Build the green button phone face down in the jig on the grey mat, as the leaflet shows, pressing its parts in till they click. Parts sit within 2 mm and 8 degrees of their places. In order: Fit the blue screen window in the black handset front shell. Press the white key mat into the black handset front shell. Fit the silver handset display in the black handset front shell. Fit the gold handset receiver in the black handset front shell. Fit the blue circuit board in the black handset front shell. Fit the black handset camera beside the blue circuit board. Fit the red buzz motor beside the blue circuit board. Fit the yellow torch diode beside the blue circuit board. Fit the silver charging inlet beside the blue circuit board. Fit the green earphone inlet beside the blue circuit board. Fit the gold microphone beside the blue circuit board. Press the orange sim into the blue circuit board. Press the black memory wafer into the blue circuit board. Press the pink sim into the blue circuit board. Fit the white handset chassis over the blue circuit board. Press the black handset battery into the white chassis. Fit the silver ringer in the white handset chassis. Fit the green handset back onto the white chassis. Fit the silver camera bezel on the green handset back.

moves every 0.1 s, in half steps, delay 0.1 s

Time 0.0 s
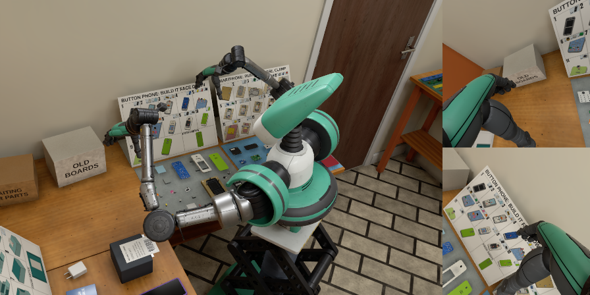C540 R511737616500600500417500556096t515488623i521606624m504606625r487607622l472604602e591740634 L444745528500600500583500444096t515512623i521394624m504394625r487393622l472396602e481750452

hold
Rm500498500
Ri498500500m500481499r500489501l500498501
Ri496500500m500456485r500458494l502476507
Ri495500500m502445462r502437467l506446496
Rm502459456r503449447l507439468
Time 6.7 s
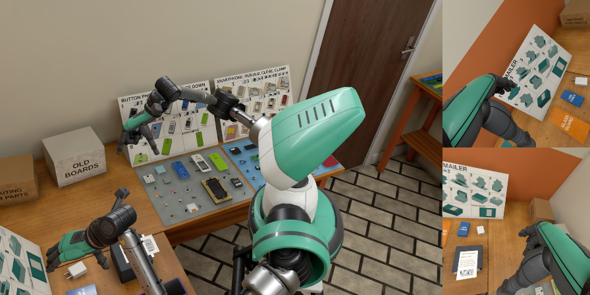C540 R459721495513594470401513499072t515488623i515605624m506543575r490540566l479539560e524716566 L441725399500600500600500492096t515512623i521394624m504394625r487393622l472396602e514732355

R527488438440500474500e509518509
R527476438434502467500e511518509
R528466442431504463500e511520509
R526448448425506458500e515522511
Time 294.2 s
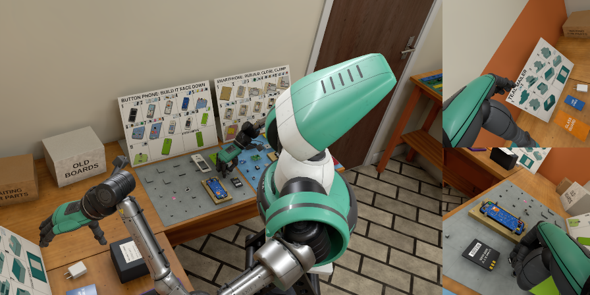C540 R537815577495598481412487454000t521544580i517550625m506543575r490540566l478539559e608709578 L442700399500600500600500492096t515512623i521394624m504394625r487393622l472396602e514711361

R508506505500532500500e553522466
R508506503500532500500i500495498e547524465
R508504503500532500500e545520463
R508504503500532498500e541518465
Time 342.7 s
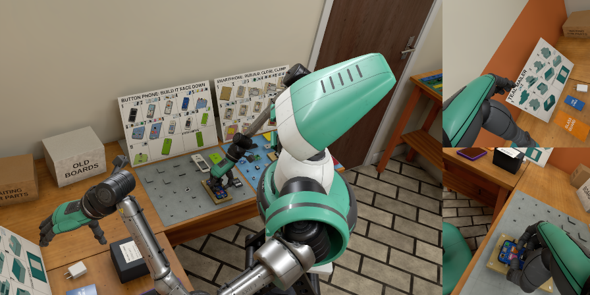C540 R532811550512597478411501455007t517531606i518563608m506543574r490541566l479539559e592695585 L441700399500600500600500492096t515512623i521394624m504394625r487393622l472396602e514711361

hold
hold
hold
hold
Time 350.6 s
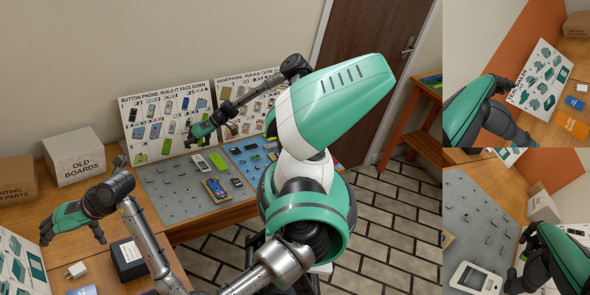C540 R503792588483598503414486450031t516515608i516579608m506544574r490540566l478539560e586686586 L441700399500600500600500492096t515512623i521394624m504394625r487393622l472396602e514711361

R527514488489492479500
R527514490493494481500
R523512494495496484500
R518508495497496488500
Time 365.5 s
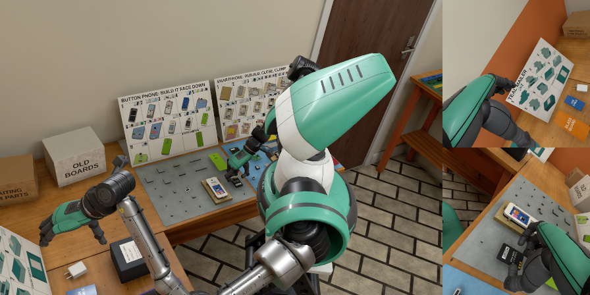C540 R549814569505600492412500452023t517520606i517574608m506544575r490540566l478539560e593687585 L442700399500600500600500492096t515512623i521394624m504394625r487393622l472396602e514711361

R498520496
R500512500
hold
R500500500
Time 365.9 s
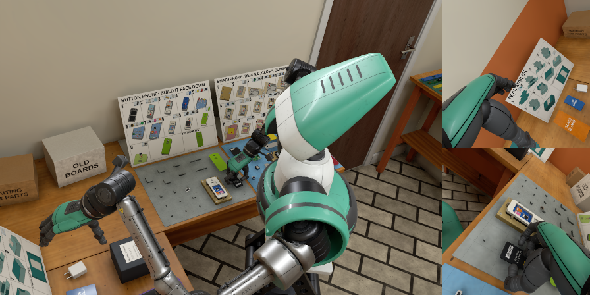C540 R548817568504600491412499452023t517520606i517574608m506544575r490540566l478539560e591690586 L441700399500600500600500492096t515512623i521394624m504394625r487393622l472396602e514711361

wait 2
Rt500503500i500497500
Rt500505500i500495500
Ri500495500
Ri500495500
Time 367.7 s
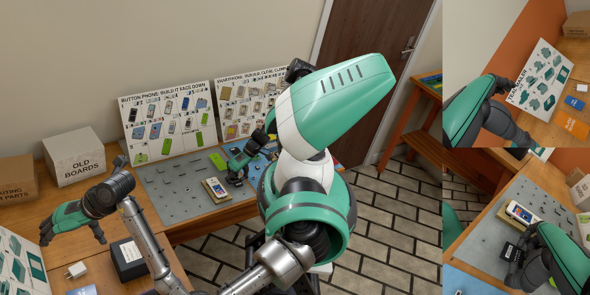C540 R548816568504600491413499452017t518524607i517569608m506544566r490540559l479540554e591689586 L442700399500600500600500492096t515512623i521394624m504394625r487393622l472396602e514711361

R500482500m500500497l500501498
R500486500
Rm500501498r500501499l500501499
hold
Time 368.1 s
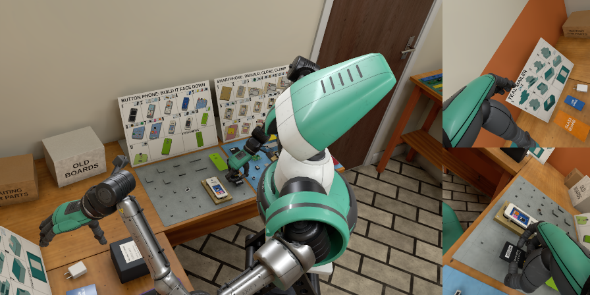C540 R548813568504600491412499452017t518524607i517569608m506544563r490541557l478541552e593686585 L442700399500600500600500492096t515512623i521394624m504394625r487393622l472396602e514711361

hold
R491484491t499505498r499502499l500501499
R477470480498500500500
R456470465
R440482449496500500500
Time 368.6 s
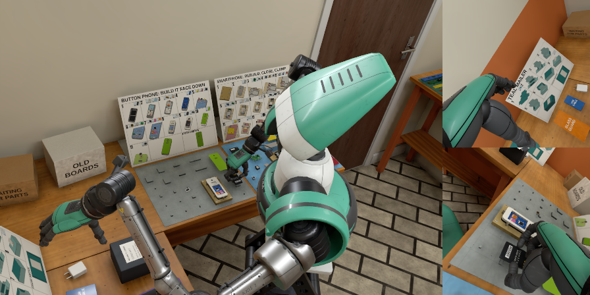C540 R545809566504599490412499452017t517524607i517569608m506545563r490543556l478542551e593684585 L442700399500600500600500492096t515512623i521394624m504394625r487393622l472396602e514711361

R430494441494500500500
R432504445494500500500
R447512458
R466516473498500500500
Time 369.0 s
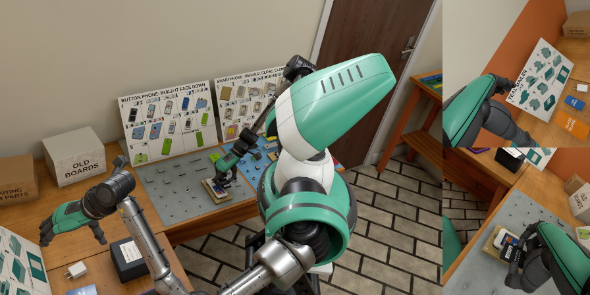C540 R532809554504599487413497452017t517524607i517569608m506545563r490543556l478542551e587689586 L441700399500600500600500492096t515512623i521394624m504394625r487393622l472396602e514711361

R485510487
hold
hold
hold
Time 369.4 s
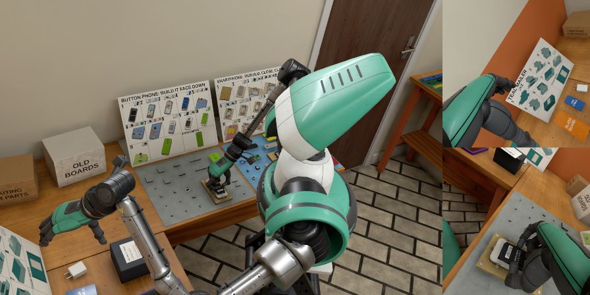C540 R529810551504599486413497452017t517524607i517569608m506545563r490543556l478542551e586691586 L442700399500600500600500492096t515512623i521394624m504394625r487393622l472396602e514711361

R502500500494502500500
R502502502490504497500
R502504502492504495500
R500504500496502498500
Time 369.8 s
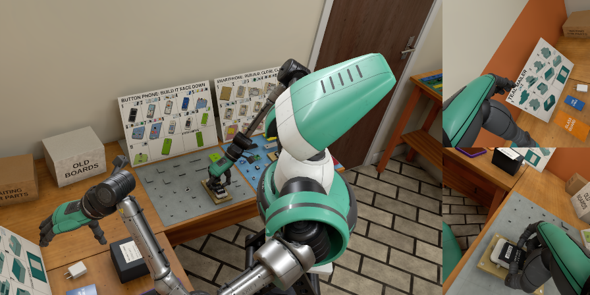C540 R529811552506598482411497454017t517524607i517569608m506545563r490543556l478542551e585692586 L441700399500600500600500492096t515512623i521394624m504394625r487393622l472396602e514711361

hold
R500502500
R500502500
hold
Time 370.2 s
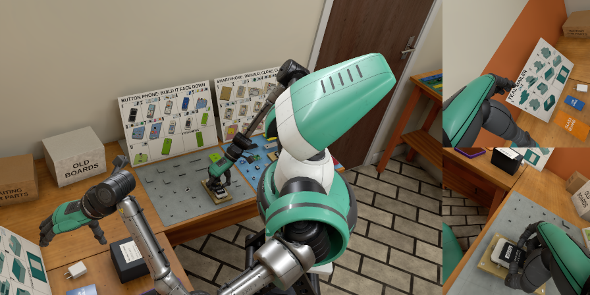C540 R529811551506598481411496454017t517524607i517569608m506545563r490543556l478542551e585692586 L442700399500600500600500492096t515512623i521394624m504394625r487393622l472396602e514711361

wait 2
R500500500
R500502500
hold
R500504500
hold
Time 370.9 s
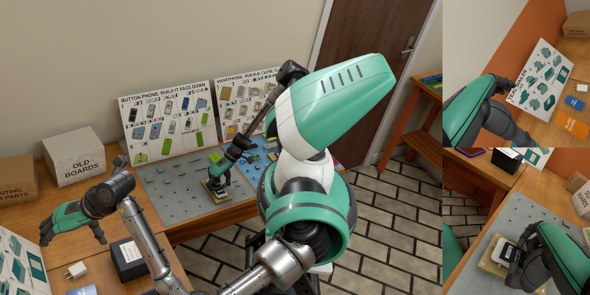C540 R529812551506598481411496454017t517524606i517569608m506545563r490543556l478542551e584693586 L442700399500600500600500492096t515512623i521394624m504394625r487393622l472396602e514711361

hold
hold
R500500500498500498500
R500500498t501504499i501494498
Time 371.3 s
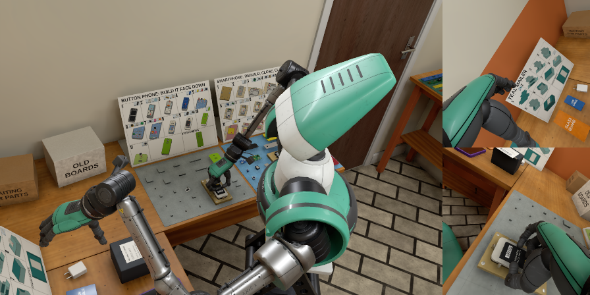C540 R529812551506598481411497454017t517524606i517569608m506545563r490543556l478542551e584693586 L442700399500600500600500492096t515512623i521394624m504394625r487393622l472396602e514711361

Rt500501499i500498499
Rt500499500i500501500
Ri500502500
Rt500497500i500503500
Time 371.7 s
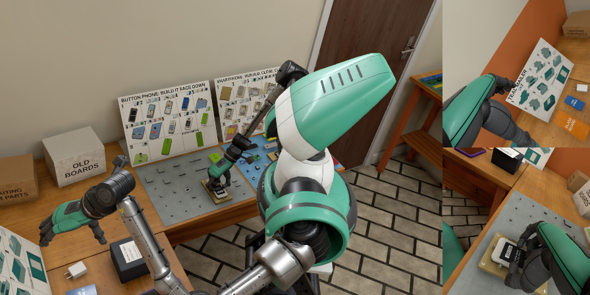C540 R529812551507598480411497454018t517524606i517569608m506545563r490543556l478542551e584693586 L442700399500600500600500492096t515512623i521394624m504394625r487393622l472396602e514711361

Rt499496500i499505500m500499502r500499502l500499501
Rm500499503
Rm500500506r500497503l501497503
Rm500500506r500498505l501498505
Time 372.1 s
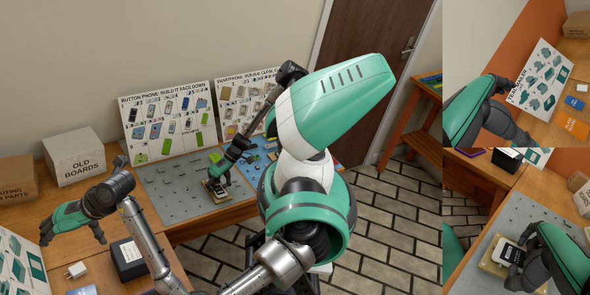C540 R529812551507598480411497454024t516520606i516574608m506544565r490542557l478541552e584693586 L441700399500600500600500492096t515512623i521394624m504394625r487393622l472396602e514711361

R500496500r500499505l501499504
R500494500
R500490500i500499499m500500502r500500502l501500502
R500490500m500500503r500500502l500500502
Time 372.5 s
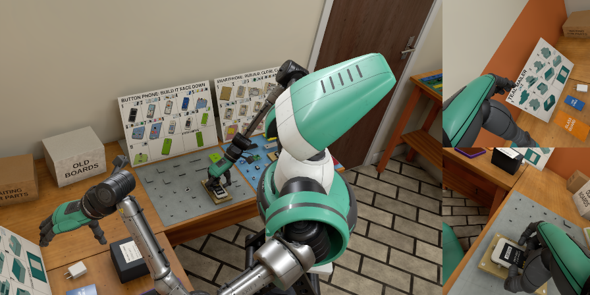C540 R529812551507598480411497454024t516520606i516574608m506544570r490540562l478539556e584693586 L442700399500600500600500492096t515512623i521394624m504394625r487393622l472396602e514711361

R500492500m500500503r500500502
Rr500500502l500500502
Rm500500501r500500502
Rm500500501
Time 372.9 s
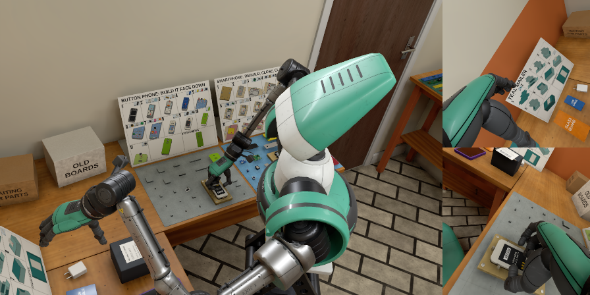C540 R529810551507598480411497454024t516520606i516574607m506544574r490540565l478539559e585691586 L442700399500600500600500492096t515512623i521394624m504394625r487393622l472396602e514711361

Rt500502500i500497500
R498496502504500502500t501507500i501492500
R498494502508502505500t501511500i501488500
R498492500510504505500t501511500i501493500
R500494500510504503500i501495500
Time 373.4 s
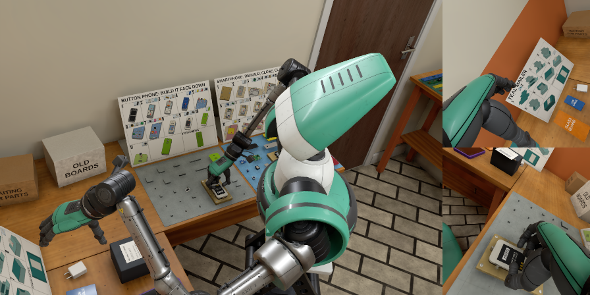C540 R529810552505599484411497455011t517528606i518564608m506544574r490540566l478539559e586690586 L441700399500600500600500492096t515512623i521394624m504394625r487393622l472396602e514711361

R500502500t500496499i500499499
R500510500t500499498i501493497m500500498r500500498l501500499
R500516500t500498500i500499500m500500501r500500501l501500500
R500516500t500502501m500500501r500500501
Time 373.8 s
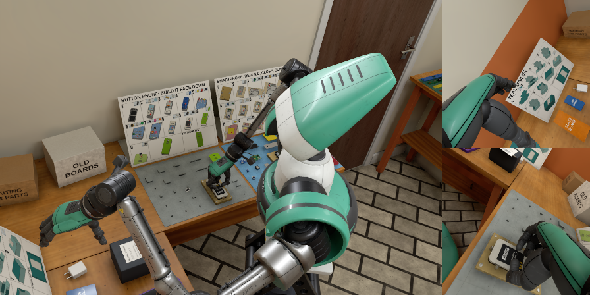C540 R529810552504599487410498456007t517529605i518560606m506544573r490540565l479539559e586692586 L442700399500600500600500492096t515512623i521394624m504394625r487393622l472396602e514711361

R500512500t500503501m500500501r500500501l500500501
R500508500t501505498i501494498m500500498r500500498l500500499
R500506500t501510495i502489495m500500497r500500497l500500497
R500508500t501505498i501494498m500500497r500500497l501500497
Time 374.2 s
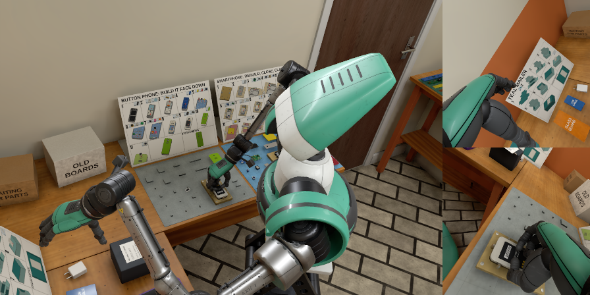C540 R529813552504599487410497456002t518534605i519558606m506544573r490540565l479539559e585693586 L442700399500600500600500492096t515512623i521394624m504394625r487393622l472396602e514711361

Rt500498502i499505503m500500502r500500502l500500502
Rm500500502r500500502l500500502
R500496500t499493504i498508503m500500502r500500502
R502490502t499493504i498507503m500500501l500500501
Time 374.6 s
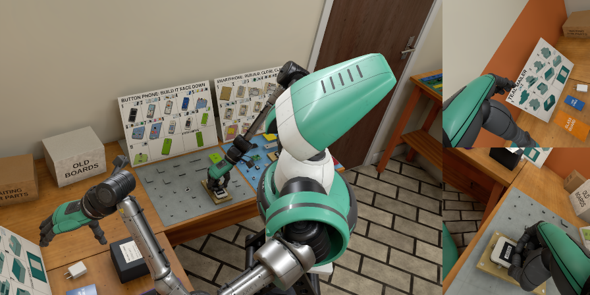C540 R528813551503599487410497456000t518537604i519557606m506544574r490540566l479539559e585693586 L442700399500600500600500492096t515512623i521394624m504394625r487393622l472396602e514711361

R502486502i499506502
R500484500t500499501i500501500
R500480500t500501499i500498499
R500480500t500502499
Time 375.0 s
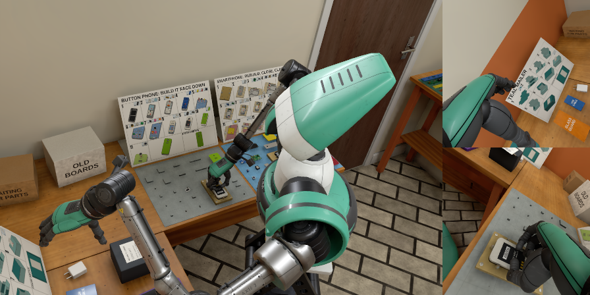C540 R529811552504599487410498456007t517531607i518563608m507543574r490540566l478539560e587691586 L442700399500600500600500492096t515512623i521394624m504394625r487393622l472396602e514711361

R500486500
Ri500499500
hold
hold
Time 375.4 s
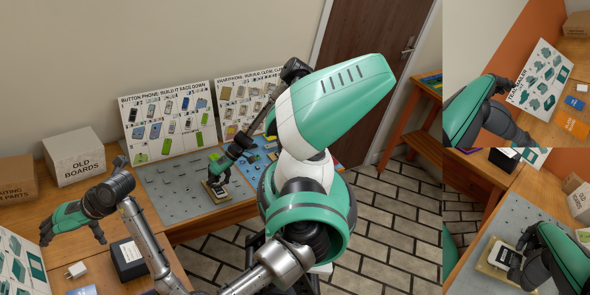C540 R529808552504599487410498456004t517533606i518561608m507543574r490540566l478539560e588689586 L441700399500600500600500492096t515512623i521394624m504394625r487393622l472396602e514711361

R490498499506498500500t500494501i499506500
R480498499512496501500
R466500500516494501500t500495500
R458504501518494501500
R454506501520494501500
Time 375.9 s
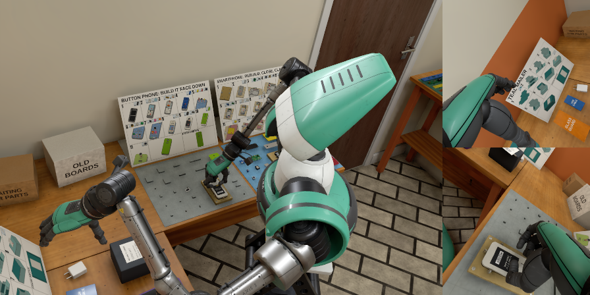C540 R524808552503600496412501453013t517527607i517567608m507543574r490540566l478539560e584691586 L442700399500600500600500492096t515512623i521394624m504394625r487393622l472396602e514711361

R440506502524492502500
R420508500528490502500
R412508500530490502500
R414506500532490504500e473562492
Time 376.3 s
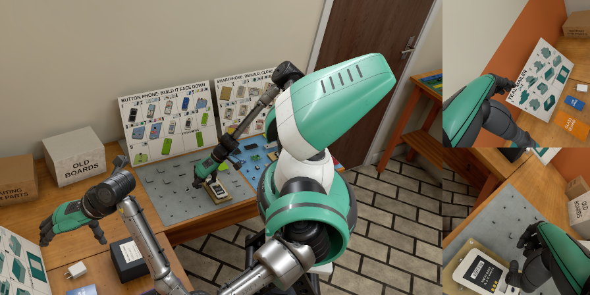C540 R510810553502599513415508449013t517527607i517567608m507543574r490540566l478539560e578699586 L442700399500600500600500492096t515512623i521394624m504394625r487393622l472396602e514711361

R434510499528490504500
R460520499522492504500
R476516502514496505500
hold
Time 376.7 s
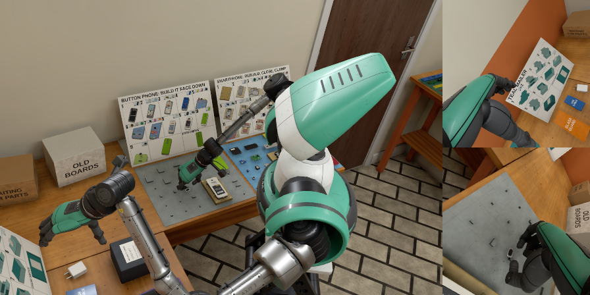C540 R498813553498595530418515446013t517527607i517567608m507543574r490540566l478539560e574709584 L441701399500600500600500492096t515512623i521394624m504394625r487393622l472396602e514711361

hold
R500502498
R500512498
R500522496502502502500
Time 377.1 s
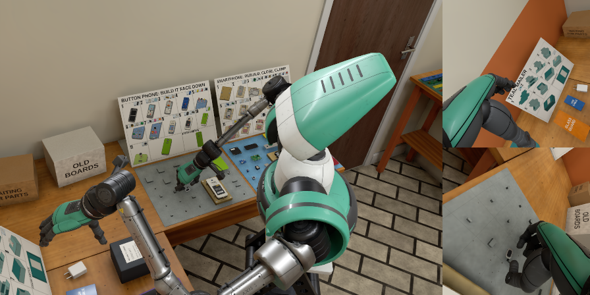C540 R497814553497595531417515446013t517527607i517567608m507543574r490540566l478539560e574710584 L442700399500600500600500492096t515512623i521394624m504394625r487393622l472396602e514711361

R502520498
R500512500
hold
hold
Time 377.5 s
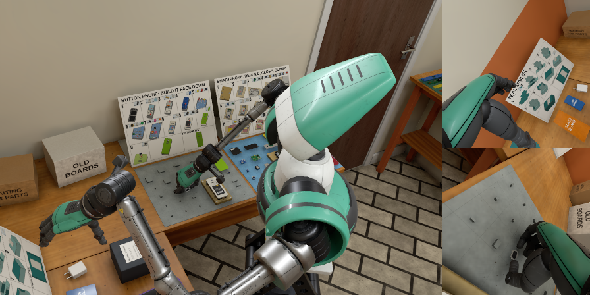C540 R497817553496595532417515447013t517527607i517567608m507543574r490540566l478539560e574713583 L441700399500600500600500492096t515512623i521394624m504394625r487393622l472396602e514711361

hold
hold
R500498500498498500500t500503500i500497500
Rt501505500i501495500
Ri501495500
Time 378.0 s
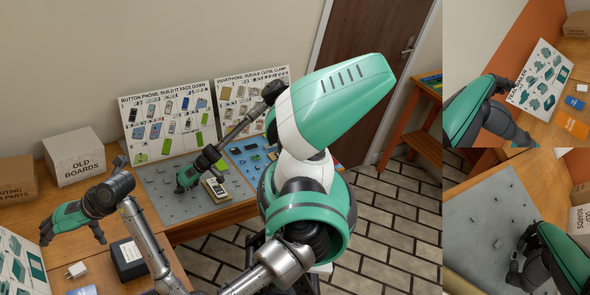C540 R497817553496595531417515446010t517529607i517565608m507543574r490540566l478539560e574712583 L441700399500600500600500492096t515512623i521394624m504394625r487393622l472396602e514711361

Rt500503500i501495500
Ri501495500
Rt500498500i500499500
Rt500500498i500498498m500500499r500500499l501500499
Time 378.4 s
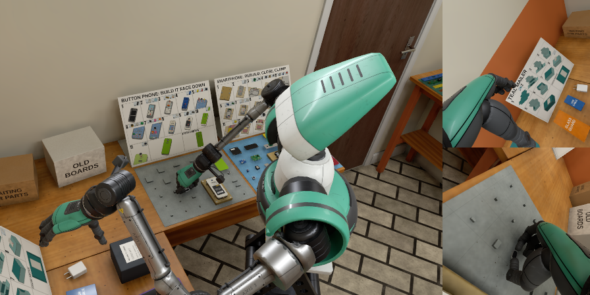C540 R497817553496595531417514446006t517531607i518561609m507543574r490540566l478539560e574712583 L442700399500600500600500492096t515512623i521394624m504394625r487393622l472396602e514711361

Rt500503497i500496497m500500497r500500497l501500497
Rt501505498i501494498
Rm500500497r500500497l501500497
Rt500504498m500500497r500500497l501500497
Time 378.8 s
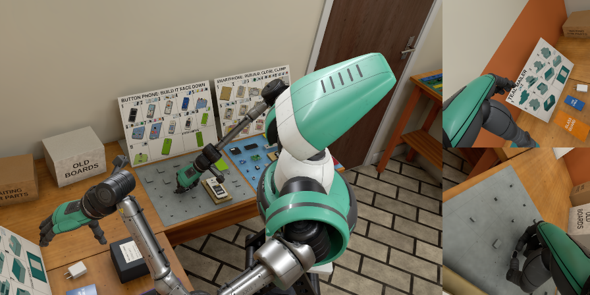C540 R497817553496595531417514446006t518531607i518561608m507544571r490540563l479539557e574712583 L442700399500600500600500492096t515512623i521394624m504394625r487393622l472396602e514711361

Rm500500497
R502498500m500500497r500500497l500500498
R502494500m500500497r500501497l500500498
R500490500
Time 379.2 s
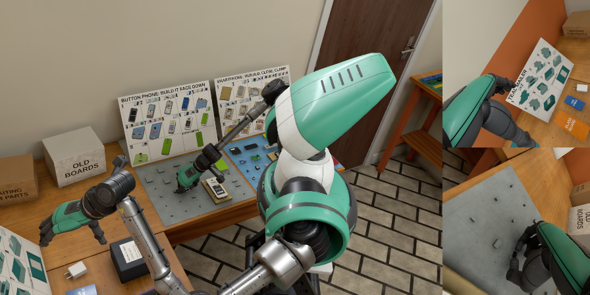C540 R497817553496595531417514446006t518531607i518561609m507544567r490540559l479539554e574712584 L441700399500600500600500492096t515512623i521394624m504394625r487393622l472396602e514711361

R498484498m500500497r500501498l500501498
R500482498
R500486500
Rm500501498r499501499l500501499
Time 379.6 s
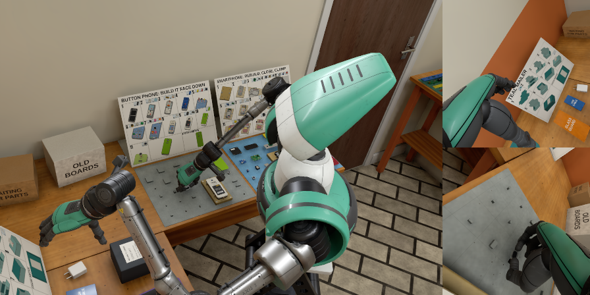C540 R497814553496595531417514446006t518531607i518561609m507544565r490541557l479540552e575710584 L441700399500600500600500492096t515512623i521394624m504394625r487393622l472396602e514711361

hold
hold
Ri501494496r500501499l500501499
Re508508499
Re514514497
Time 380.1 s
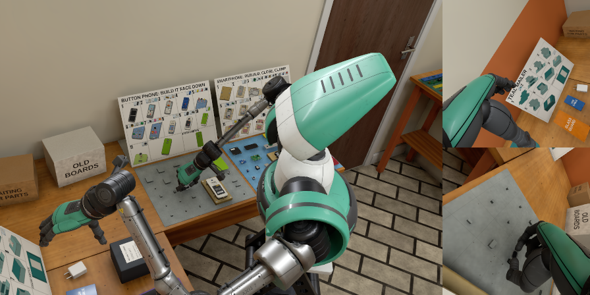C540 R497814553496595531417514446007t518531607i518561609m507545563r490542556l478541551e575710584 L441700399500600500600500492096t515512623i521394624m504394625r487393622l472396602e514711361

Re516518495
Re518516495
Re519520493
R500500498e521524491
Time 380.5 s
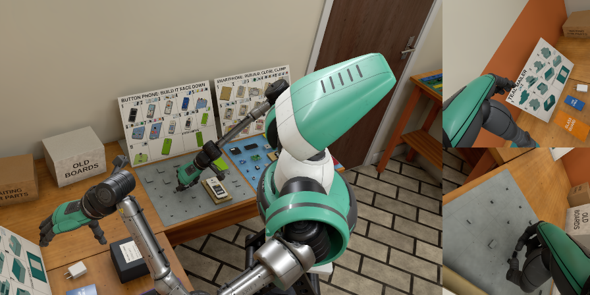C540 R497814553496595531417514446007t518531607i518561608m507545563r490542556l478542551e579714583 L442700399500600500600500492096t515512623i521394624m504394625r487393622l472396602e514711361

Re523526490
Re525530488
R500500500e527534484
R504494500498502500500e525520490
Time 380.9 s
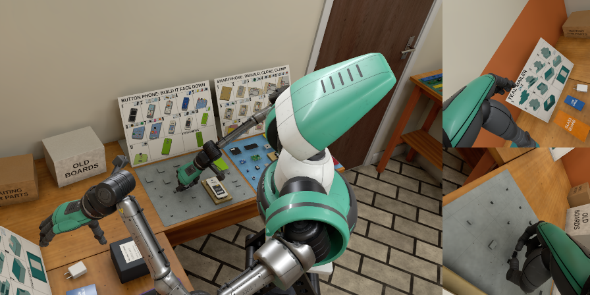C540 R497814553496595531417514446007t518531607i518561608m507545563r490542556l478542551e584720581 L441701399500600500600500492096t515512623i521394624m504394625r487393622l472396602e514711361

R512478507492502497500e514480507
R525470510484504497500e500436524
R543474517476506496500
R561486522470508494500
